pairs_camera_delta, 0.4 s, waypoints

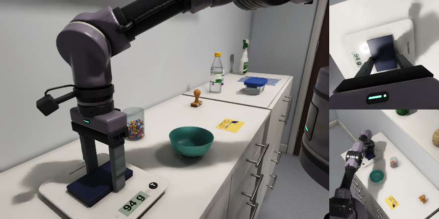R -124 137 434, 1 94 33, -81 -18 55, 73. Camera 306, -1 -94 -34

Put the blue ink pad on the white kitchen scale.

rotation rx=+0.3 ry=+0.1 rz=-0.2 grip=+33
